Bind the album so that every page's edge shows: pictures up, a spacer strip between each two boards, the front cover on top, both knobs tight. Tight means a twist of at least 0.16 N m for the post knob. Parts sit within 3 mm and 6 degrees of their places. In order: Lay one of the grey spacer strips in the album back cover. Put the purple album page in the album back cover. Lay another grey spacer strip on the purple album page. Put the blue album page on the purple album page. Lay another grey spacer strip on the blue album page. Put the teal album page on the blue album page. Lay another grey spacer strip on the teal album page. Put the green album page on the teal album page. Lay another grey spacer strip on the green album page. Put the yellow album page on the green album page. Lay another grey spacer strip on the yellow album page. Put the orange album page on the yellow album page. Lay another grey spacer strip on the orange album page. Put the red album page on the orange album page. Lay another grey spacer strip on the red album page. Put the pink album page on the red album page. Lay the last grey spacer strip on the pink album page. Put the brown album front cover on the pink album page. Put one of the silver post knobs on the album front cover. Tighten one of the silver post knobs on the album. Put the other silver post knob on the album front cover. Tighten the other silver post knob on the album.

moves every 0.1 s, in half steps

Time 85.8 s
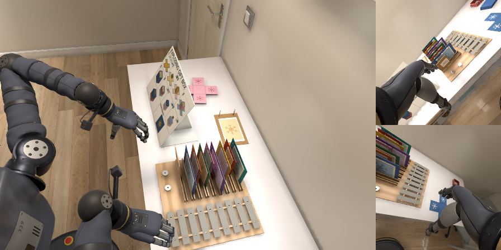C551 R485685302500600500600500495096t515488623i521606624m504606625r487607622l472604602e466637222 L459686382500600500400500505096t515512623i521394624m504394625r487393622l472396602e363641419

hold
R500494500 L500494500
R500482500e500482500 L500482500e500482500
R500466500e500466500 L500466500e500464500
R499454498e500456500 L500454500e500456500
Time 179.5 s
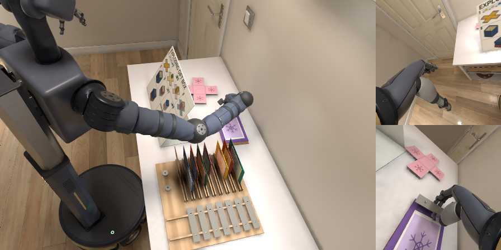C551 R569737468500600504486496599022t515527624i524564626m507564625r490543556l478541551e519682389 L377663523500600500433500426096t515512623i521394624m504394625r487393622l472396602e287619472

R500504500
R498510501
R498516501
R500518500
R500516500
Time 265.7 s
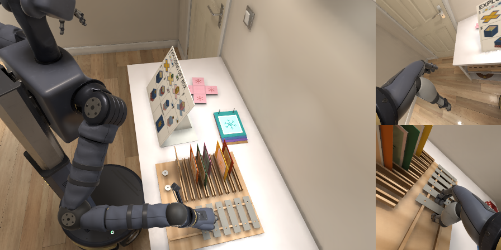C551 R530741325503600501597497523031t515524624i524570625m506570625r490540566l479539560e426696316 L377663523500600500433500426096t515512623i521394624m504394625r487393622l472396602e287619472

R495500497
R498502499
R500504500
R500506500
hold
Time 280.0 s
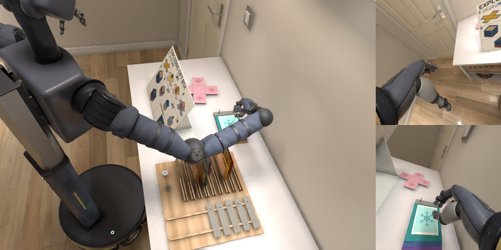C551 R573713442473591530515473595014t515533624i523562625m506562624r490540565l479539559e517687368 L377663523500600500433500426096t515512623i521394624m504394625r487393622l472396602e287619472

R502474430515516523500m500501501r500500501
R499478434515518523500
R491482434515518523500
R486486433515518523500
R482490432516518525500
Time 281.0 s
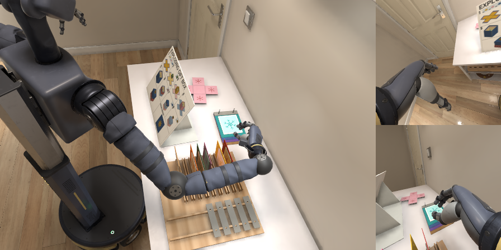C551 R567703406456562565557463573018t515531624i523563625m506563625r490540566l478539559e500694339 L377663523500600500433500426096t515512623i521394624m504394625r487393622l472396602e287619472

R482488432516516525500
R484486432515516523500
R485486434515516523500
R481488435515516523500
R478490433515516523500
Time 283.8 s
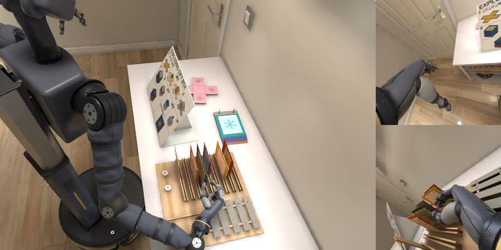C551 R535724356478500598597493522018t515531624i523563625m506563625r490540566l478539559e450711329 L377663523500600500433500426096t515512623i521394624m504394625r487393622l472396602e287619472

R497498511
R496500520
R493500527
R494498529
R494500529
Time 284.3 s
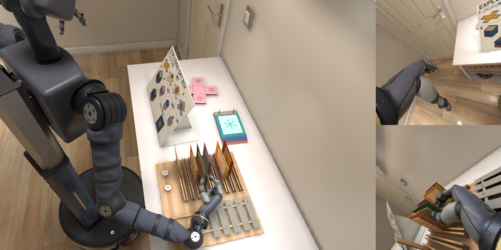C551 R534723361478500598597493522018t515531624i523563625m506563625r490540566l478539559e447713331 L377663523500600500433500426096t515512623i521394624m504394625r487393622l472396602e287619472

R494500523
R496500516
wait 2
R500500500
hold
Rt500505500i500497500m500496500
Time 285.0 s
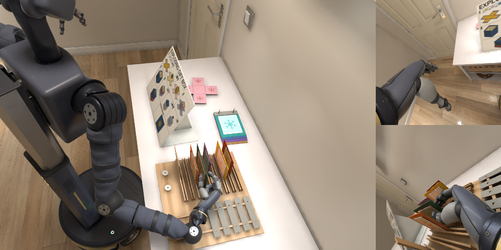C551 R533724365478500598597493522018t515531624i523563625m506563625r490540566l478539559e446714333 L377663523500600500433500426096t515512623i521394624m504394625r487393622l472396602e287619472

Rt500506500i500496500m500495500
Rm500495500
Rt500505500i500496500m500495500
Rt500505500i500496500m500495500
Rt500505500i500496500m500495500
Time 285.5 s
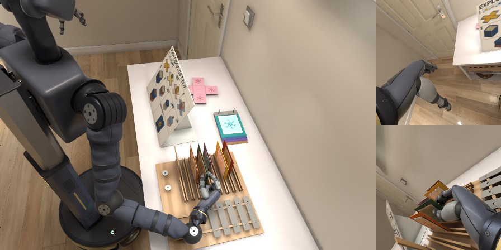C551 R533724365478500598597493522004t515538625i523558625m506556626r490540566l478539559e446714333 L377663523500600500433500426096t515512623i521394624m504394625r487393622l472396602e287619472

Rt500505500i500496500
Rt500500499i500495500m500500499
Rt501510497i500497499m500495498
Rt502524490i498491496m499488494r500501498l501501498
Rt504537481i497486493m499483491r500500497
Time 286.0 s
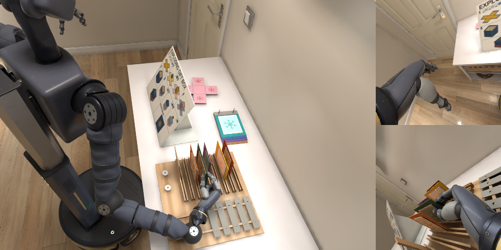C551 R533724365478500598597493522000t515540625i524555625m506554626r490540565l478539559e446714333 L377663523500600500433500426096t515512623i521394624m504394625r487393622l472396602e287619472

Rt505538479i496483492m498482489r500500497l501501497
Rm499481489r500500497
Rr500500497l500500498
Ri498483491r500500497l500500498
Rr500500497l500500498
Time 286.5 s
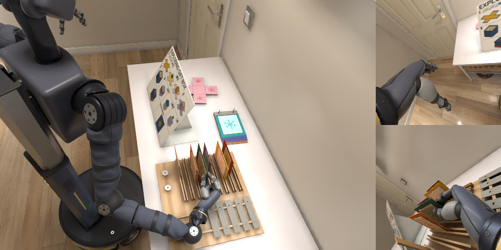C551 R533724365478500598597493522000t516541624i524554625m507554625r490540561l479540555e446714333 L377663523500600500433500426096t515512623i521394624m504394625r487393622l472396602e287619472

hold
Ri492485493m498483490r500501497l500501498
hold
hold
R500494500i495483492r500501499l500501498
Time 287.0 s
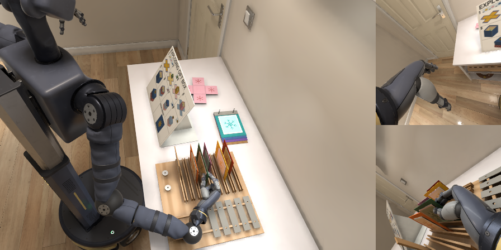C551 R533723365478500598597493522000t515541624i524555625m506553625r490541557l478541552e446714333 L377663523500600500433500426096t515512623i521394624m504394625r487393622l472396602e287619472

R498488501
R498478501
R498470499m499482489r499501499
R498466499
R498466499
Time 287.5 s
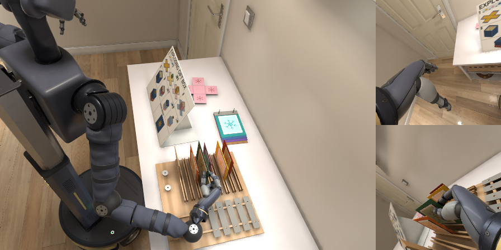C551 R533717365478500598597493522000t515541624i517554624m506553625r490542556l478542551e444713331 L377663523500600500433500426096t515512623i521394624m504394625r487393622l472396602e287619472

R498458501
R498448501
R501434502t503537479m499483490r500501500e493484477
R502424499
R502422499
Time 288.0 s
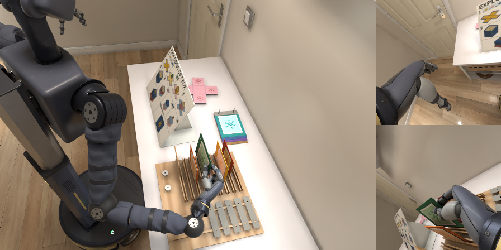C551 R533702365478501598597493522000t515541624i517554624m505553625r490543556l478542551e442710326 L377663523500600500433500426096t515512623i521394624m504394625r487393622l472396602e287619472

R501428498i503482491
R500440500
R501452502
R501466502t502536480
R500480500
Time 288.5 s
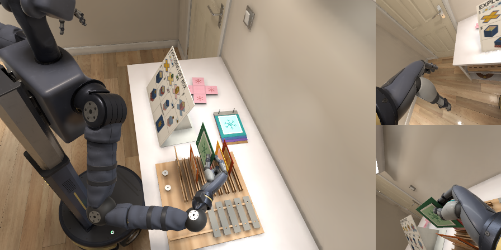C551 R533687365478501598597493522000t515542624i518555624m505553625r490543556l478542550e443706322 L377663523500600500433500426096t515512623i521394624m504394625r487393622l472396602e287619472

R500492500
hold
Rt501536480
hold
hold
R506498505501500502500
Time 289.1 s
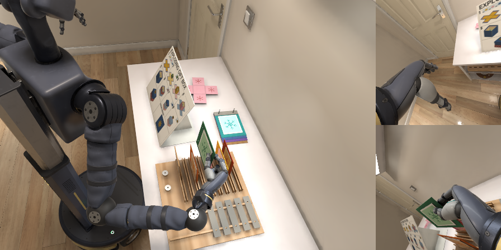C551 R533686365478500598597493522000t515542624i518555624m505553625r490543556l478542550e443706322 L377663523500600500433500426096t515512623i521394624m504394625r487393622l472396602e287619472

R511498509499502504500
R522496518498502509500t500536479
R533494528498502513500
R548490536497504518500
R557490544496506522500e546472474
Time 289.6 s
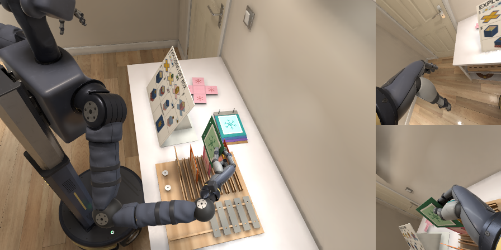C551 R542684372481499598598505519000t515542624i518555624m505553625r490543556l478542550e449704320 L377663523500600500433500426096t515512623i521394624m504394625r487393622l472396602e287619472

R563490550495506525500t499536480i502481491
R565490556495506525500
R565490556495506526500
R564492554495506526500
R560496553493506527500
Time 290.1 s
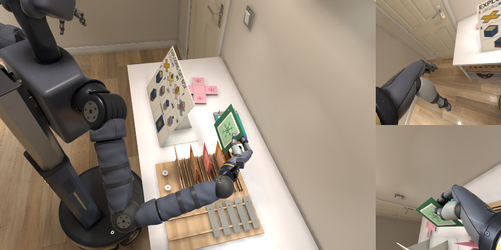C551 R559682386485500599595529515000t515542624i519555624m505553625r490543556l478542550e466695314 L377663523500600500433500426096t515512623i521394624m504394625r487393622l472396602e287619472

R554502557493506527500e571444485
R547514559491504528500
R539524560491504528500t498536480i501482492
R530534560491504528500
R525542562490502530500i501481491
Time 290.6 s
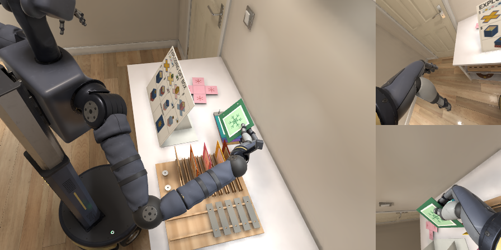C551 R570688402487503599584553509000t514542624i517555624m505553625r490543556l478542550e483681313 L377663523500600500433500426096t515512623i521394624m504394625r487393622l472396602e287619472

R523548564490500530500i502479490m500484491
R526550565491502528500t498536480i501482492e572446525
R526548565491502528500i498492496m499481489
R525544562490502528500t502537480i498497499m499479488
R522538554491502526500t510532483i498500500m498476486
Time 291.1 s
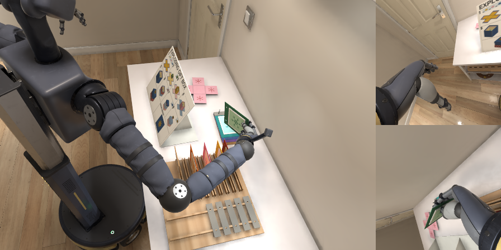C551 R577701420486507599568573504000t499557616i523547622m507556627r490543556l478542550e502668320 L377663523500600500433500426096t515512623i521394624m504394625r487393622l472396602e287619472

R520536546490502524500t519522489i497492496m497475485e543500546
R514534542492502523500t519519490i497490495m497480488
R509532539492502523500
R507528531492502523500
R505526525492502521500
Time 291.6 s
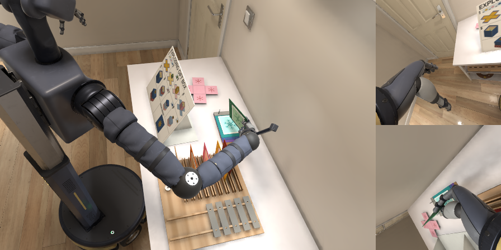C551 R580710429486511598550586498000t500558616i520538618m508554626r490543556l478542550e510672332 L377663523500600500433500426096t515512623i521394624m504394625r487393622l472396602e287619472

R502524520492502521500
R501524516492502523500
R500524515494502523500
R498522515494502523500
R498522515494502521500
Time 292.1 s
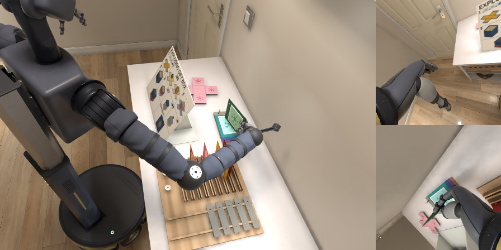C551 R580716434485514598531595491000t500558616i520538618m508553626r490543556l478542550e514676340 L377663523500600500433500426096t515512623i521394624m504394625r487393622l472396602e287619472

R500520515492502521500
R500522515492502523500
R500520515494504523500
R498522515494504521500
R496526516492502521500
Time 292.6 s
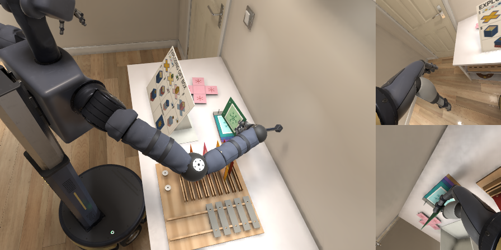C551 R581720437485516598512598486000t499557616i520538617m508551625r490543556l478542550e517679349 L377663523500600500433500426096t515512623i521394624m504394625r487393622l472396602e287619472

R496532516492500521500
R494534516494500521500
R494532514494502516500
R494528508495502510500
R493526504
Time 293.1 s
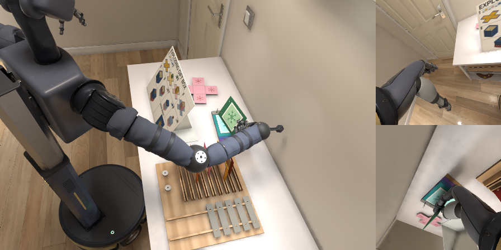C551 R581723440484518597498598482000t497556616i520538617m507548624r490543556l478542550e519679358 L377663523500600500433500426096t515512623i521394624m504394625r487393622l472396602e287619472

hold
R494522502498498501500
hold
hold
hold
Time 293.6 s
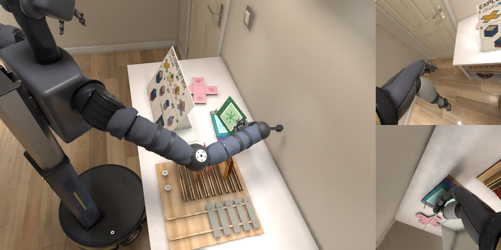C551 R580724441483518597497598481000t497556616i520538617m507549624r490543556l478542550e519680359 L377663523500600500433500426096t515512623i521394624m504394625r487393622l472396602e287619472

R497518497
hold
R497518497 L504500501
hold
hold
R495516497t520517494i501503502m497488493
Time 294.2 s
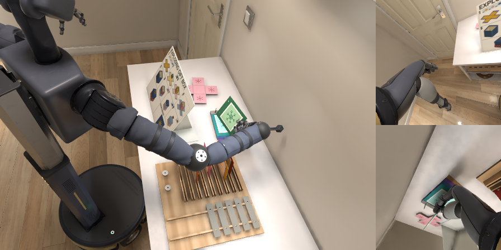C551 R581724440483518597497598481000t497556616i520538617m507549624r490543556l478542550e519680359 L377663523500600500433500426096t515512623i521394624m504394625r487393622l472396602e287619472

R495514497t520513497i501505503m498490494
R496512499t519510498i501506503m498492495 L500500500
R498510499t519508500i501505503
R499500498t522508500m501492495
R499498496t519506500i501502501m498492495
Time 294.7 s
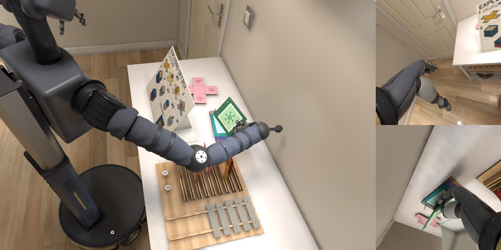C551 R580725440483519597497598481000t499555617i521545622m509552626r490543556l478542550e519680358 L377663523500600500433500426096t515512623i521394624m504394625r487393622l472396602e287619472

R499498498t517501502i501502501m497493496l500500501
Rt517502502m497492496
Rt517503501m497491495
hold
R500498500t518503502m498491495 L500500500
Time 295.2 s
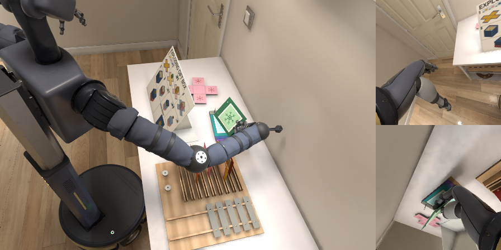C551 R580725440483519597498598481000t498554617i522547623m507552626r490543556l478542551e519680358 L377663523500600500433500426096t515512623i521394624m504394625r487393622l472396602e287619472

hold
Rt518504501
Rt518502502i500501500m498492495
hold
hold
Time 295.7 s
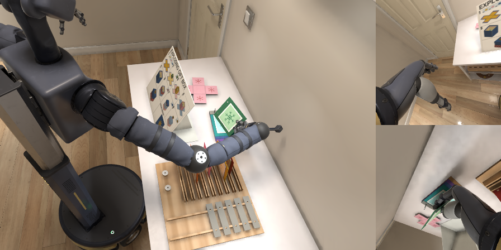C551 R580724440483519597498598481000t498554618i522548623m507553626r490543556l478542551e519680357 L377663523500600500433500426096t515512623i521394624m504394625r487393622l472396602e287619472

Rt509494503i500506502m499503500
Rt509495502m500502500
Rt509495502
Rt509495502i499502501
Rt508491503
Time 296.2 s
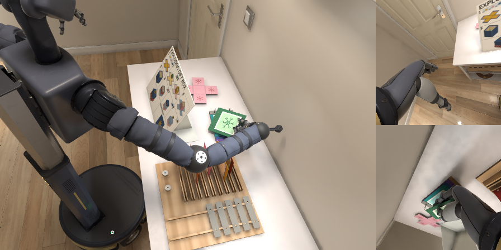C551 R580724440483519597498598481000t507543622i522554625m507558628r490543556l478542551e519680357 L377663523500600500433500426096t515512623i521394624m504394625r487393622l472396602e287619472

Rt508488504
hold
hold
Rt507505500m500499499
Rt505506500m500501500
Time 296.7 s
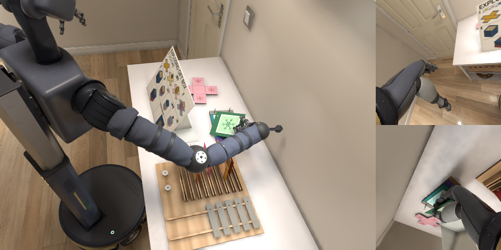C551 R580724440483519597498598481005t516535625i521554625m507557627r490543556l478542551e519680357 L377663523500600500433500426096t515512623i521394624m504394625r487393622l472396602e287619472

Rt505507499
Rt503508498
Rt503510497i500498499m499495498
Rt501510497i499497499m498494498
Ri499496498m499494497
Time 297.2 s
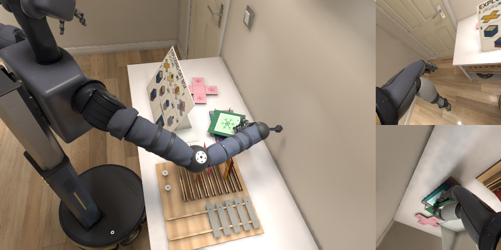C551 R580724440483519597498598481000t519541624i521555625m506558627r490543556l478542551e519680357 L377663523500600500433500426096t515512623i521394624m504394625r487393622l472396602e287619472

Rt499507497i499494498
Rt499505497
Rt500504498
Ri500494498
hold
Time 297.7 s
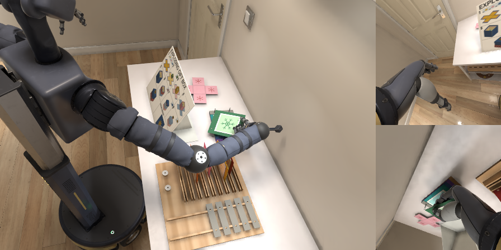C551 R580724440483519597498598481000t518540624i521553625m507557627r490543556l478542551e519680357 L377663523500600500433500426096t515512623i521394624m504394625r487393622l472396602e287619472

hold
hold
hold
Re492516509
Re488528516
Re487532519
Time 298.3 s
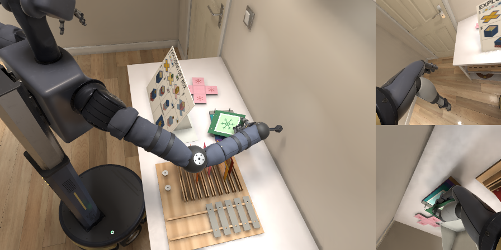C551 R580724440483519597498598481000t518540624i521553625m507557627r490543556l478542551e518683359 L377663523500600500433500426096t515512623i521394624m504394625r487393622l472396602e287619472

Re487530519
Re486530523
Re487528525
Re487526527
Re489524526
